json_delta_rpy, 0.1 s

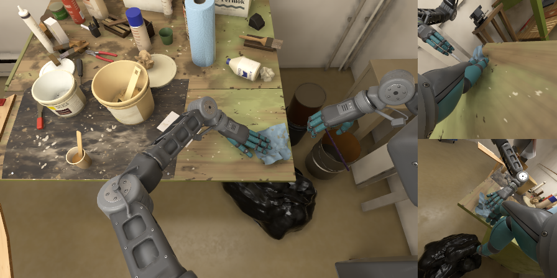R 471 -178 888, 0 -3 -100, 9 100 -3, 65, tips 15 7 124, 21 86 125, 4 87 125, -13 88 122. L 522 84 768, 3 -17 -99, 46 88 -14, 33, tips 56 -104 74, 27 -146 93, 5 -158 97, -18 -147 96. Base. Camera 145 215 1587, 46 -3 -89, -13 -99 -4

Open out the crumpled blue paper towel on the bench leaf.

{"right": {"position": {"x": 0.3, "y": -0.6, "z": 0.8}, "rotation": {"roll": -0.5, "pitch": 0.4, "yaw": 0.0}}, "left": {"position": {"x": -4.3, "y": -6.3, "z": 0.6}, "rotation": {"roll": -0.5, "pitch": 0.1, "yaw": 3.8}, "grip": 0.18}}
